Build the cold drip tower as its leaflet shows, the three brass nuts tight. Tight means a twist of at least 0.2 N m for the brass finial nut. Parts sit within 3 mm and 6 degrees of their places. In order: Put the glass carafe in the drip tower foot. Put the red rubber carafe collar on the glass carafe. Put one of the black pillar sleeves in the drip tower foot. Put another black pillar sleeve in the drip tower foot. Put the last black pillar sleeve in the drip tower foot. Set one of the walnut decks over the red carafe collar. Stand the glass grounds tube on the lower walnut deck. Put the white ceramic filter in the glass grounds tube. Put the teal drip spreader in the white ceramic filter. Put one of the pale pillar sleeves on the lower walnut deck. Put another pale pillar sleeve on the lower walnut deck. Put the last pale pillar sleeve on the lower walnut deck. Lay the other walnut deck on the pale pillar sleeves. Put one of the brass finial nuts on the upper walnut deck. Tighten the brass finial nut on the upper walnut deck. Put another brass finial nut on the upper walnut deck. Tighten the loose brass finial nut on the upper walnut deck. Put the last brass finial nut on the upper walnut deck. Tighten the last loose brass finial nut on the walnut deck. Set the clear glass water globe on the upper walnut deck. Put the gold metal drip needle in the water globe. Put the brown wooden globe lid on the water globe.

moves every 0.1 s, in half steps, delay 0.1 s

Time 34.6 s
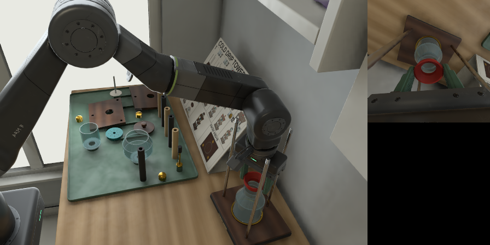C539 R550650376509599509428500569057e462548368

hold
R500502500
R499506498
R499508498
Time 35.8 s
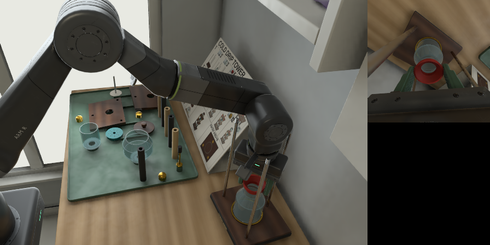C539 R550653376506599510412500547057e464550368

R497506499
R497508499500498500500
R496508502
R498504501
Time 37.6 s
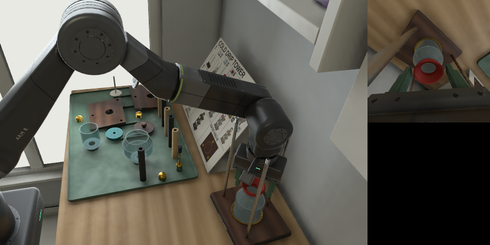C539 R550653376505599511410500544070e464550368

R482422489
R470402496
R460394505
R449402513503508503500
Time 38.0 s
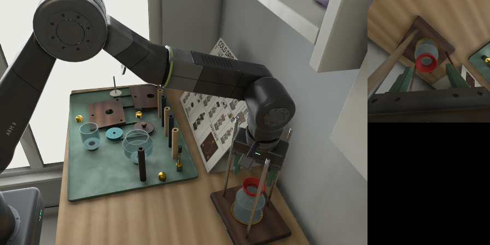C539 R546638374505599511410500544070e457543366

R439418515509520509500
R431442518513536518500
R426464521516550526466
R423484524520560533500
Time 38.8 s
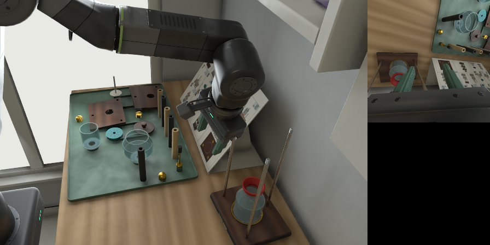C539 R517620383485594532458465584047e439529361

R429536522510564564500
R435544517506558570500
R440550512503554573500
R447558514499548575500
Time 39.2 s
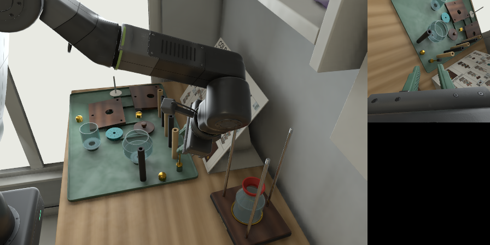C539 R502627387464579549519454587036e443531359

R450560512498542576500
R456560514495534571500
R460558514495526560500
R465550520496516544500
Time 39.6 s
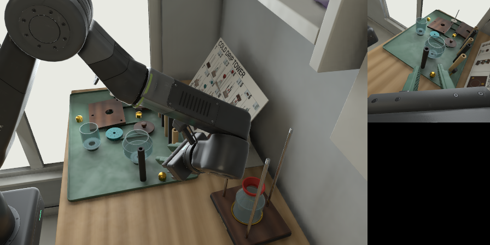C539 R490642390443552564567485572036e460544358

R470542525497510528500
R477530522498504514500
R484518512
R492508506
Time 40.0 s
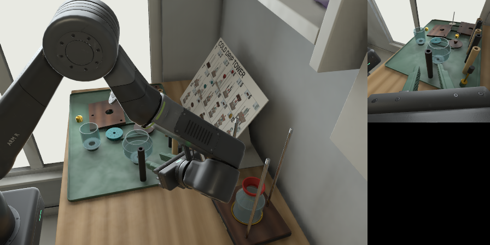C539 R485650394439542567573499568036e465549360

R496502502500500500500
hold
hold
R493502508
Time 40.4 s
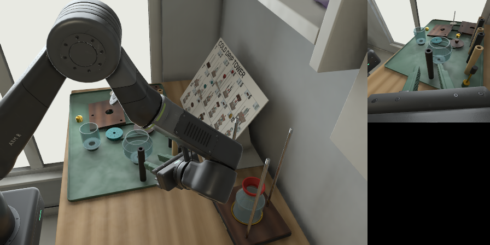C539 R484651395438542567573500568036e465550360

R486506517
R476514529
R465520538
R460524543
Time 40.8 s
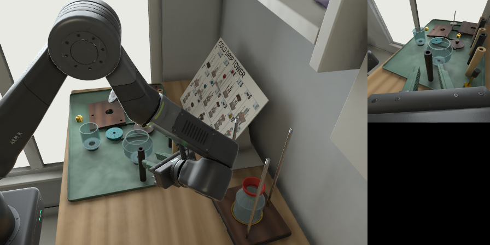C539 R482653399438542567573500568036e465550362

R461522540
R470516529
R480512518
R489506509
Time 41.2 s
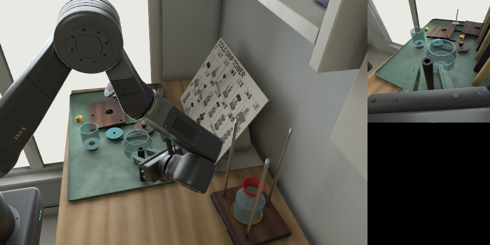C539 R474657407438542567573500568036e464550368

hold
hold
R499498498500500500464
hold
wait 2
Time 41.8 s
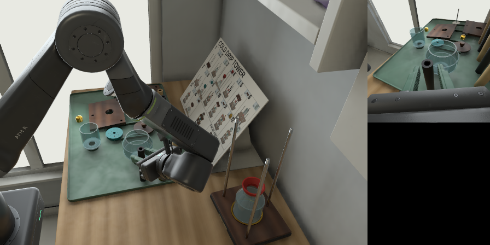C539 R473658408438542567573500568036e464550369

hold
hold
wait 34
R497486499
R497468499
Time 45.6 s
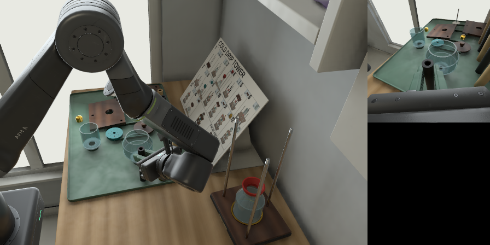C539 R473658408438542567573500568019e464550369

R499442498499500498500
R502422499499498494500
R507408501496488478500
R515404504493476461500
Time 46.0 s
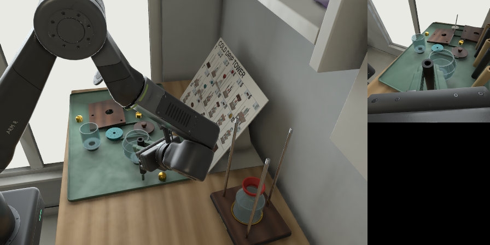C539 R474647408439543566573499568019e457543367

R528408507488462446500
R539420508486452436500
R548432509483442435500
R553442506480434439500
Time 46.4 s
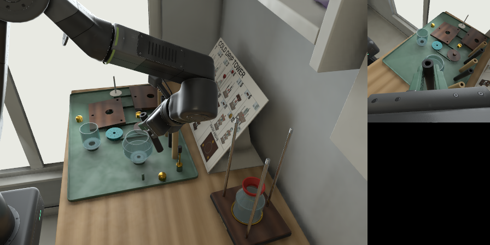C539 R481626409448574542543480588019e434528370

R559452504477428445500
R562458500474424453500
R564462499471422461500
R565464498469418466500
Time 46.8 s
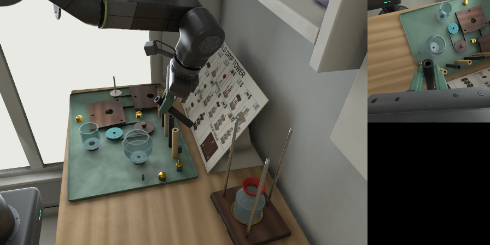C539 R493616410466594509491488599019e430528376

R570464494465416472500
R573464491461416478500
R577464484458418486500
R580460478456418491500
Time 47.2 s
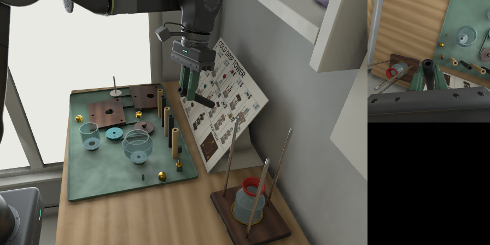C539 R508608409493596471436518575019e432531385

R583458470454420497500
R585460465452422500500
R586458458449424504500
R586458453446428507500
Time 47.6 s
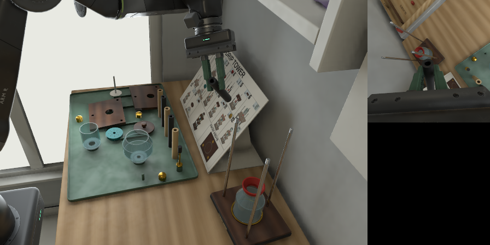C539 R528598404525579444407536509019e436536391

R588456446443434511500
R587456440441438512500
R587458436444446513500
R583460437450456512500
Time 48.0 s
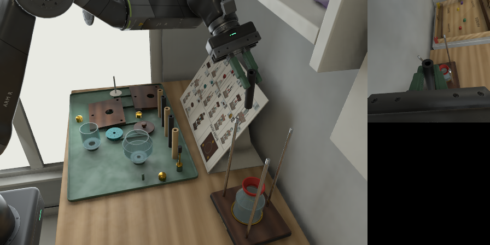C539 R547588393549556433414520453019e441537388

R575470443462470509500
R563478451476482505500
R549486462488490503500
R531496472495496503500
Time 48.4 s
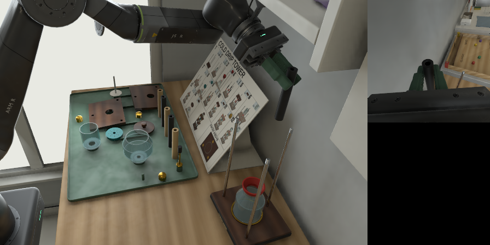C539 R561581383559543432424503435019e446539384

R517504484
R505506491
R500504496499500498500
hold
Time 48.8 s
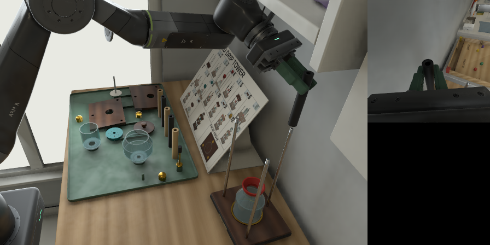C539 R566582379560542432425500434019e449541383

hold
hold
R497500497
R498504496499500503500
R498508496
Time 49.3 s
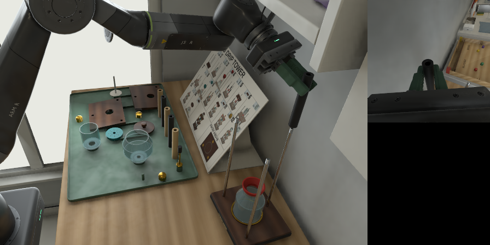C539 R566582379560542432425500434019e449541383

R499508498
R497506499
R497506497
R497506497
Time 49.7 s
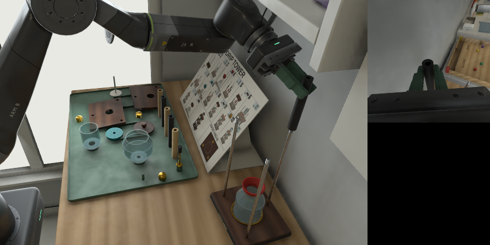C539 R566584379560542432425499434019e449542383

hold
hold
hold
R497508499
R498520501
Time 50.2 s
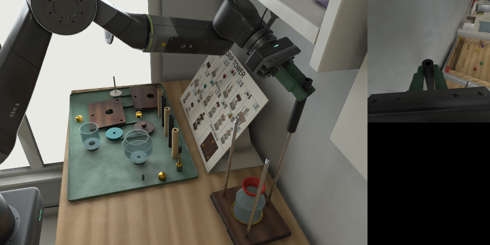C539 R566585379560542432425499434019e449542383

R497542499
R497562497
R496580495
R495590494
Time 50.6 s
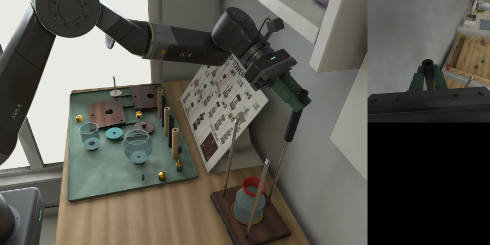C539 R566596379560542432425499434019e452544384

R496594495501500502500
R495594498
R496598500
R497600499
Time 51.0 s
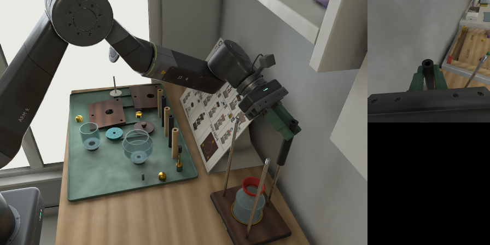C539 R566614379560542432425499433019e456548386

R500600500
R501598502
R499590503
R496580502
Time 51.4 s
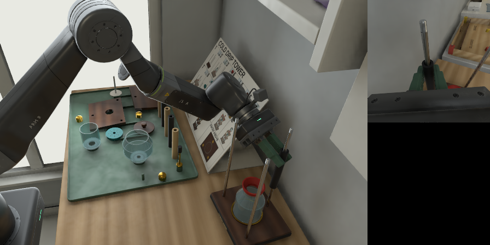C539 R566638379559542432425499434019e465561390

R496568500
R497554499
R497536499
R499518498
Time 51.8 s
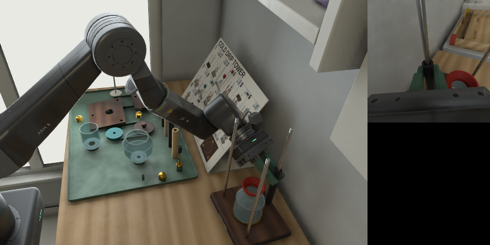C539 R566651379560542432425499434019e469566391

R497508499
hold
R497498499
hold
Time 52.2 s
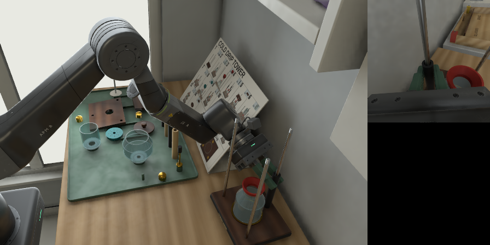C539 R566654379560542432425499434019e470568392

hold
hold
R497498499500500500514
R497498499500500500513
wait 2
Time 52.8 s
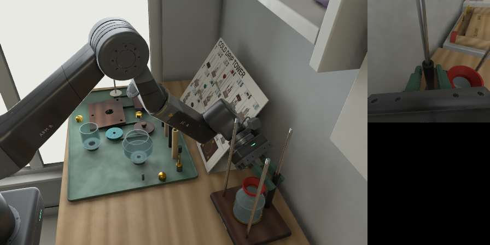C539 R566654379560542432425499434033e470568392

hold
hold
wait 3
R495488504502500499500
R490474511504500500500
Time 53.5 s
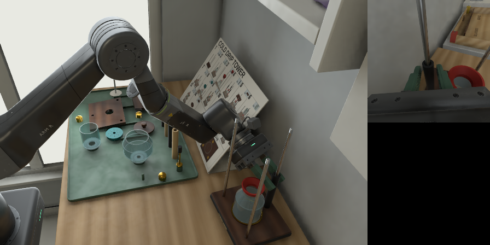C539 R566654379560542432425499434032e470568392

R483458521510502502500
R480448529515502504500
R476446538528504507500
R470450545539508513500
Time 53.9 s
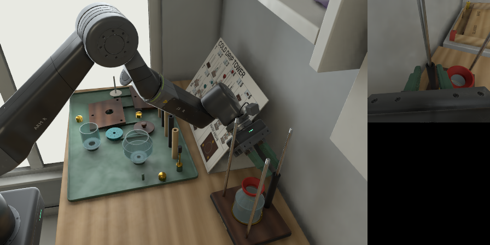C539 R562644386557553437424505435032e462558392

R462456555548512518500
R453464561553514520500
R443470564557516524500
R436472562561516527500
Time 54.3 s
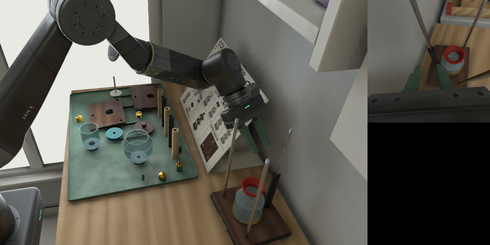C539 R552636399542580458416516448032e452548391

R429472557561516531500
R423474549560514534504
R415478541561510536500
R407484536561508536500
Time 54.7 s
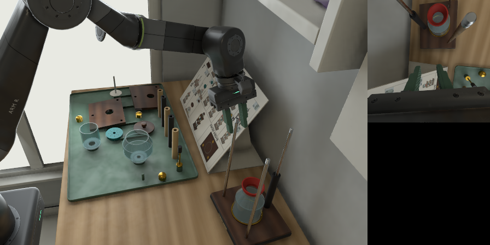C539 R536630410518598496408515464032e444538384

R401492534560504539500
R400502535560500539500
R405516537558496535500
R412526538556496531500
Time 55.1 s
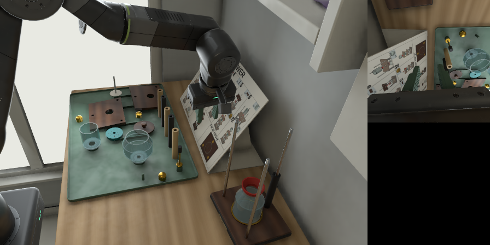C539 R516631419493592538405506468036e440533376

R423538544552496527500
R436546547543496522500
R450550545532496516500
R462548537520496510500
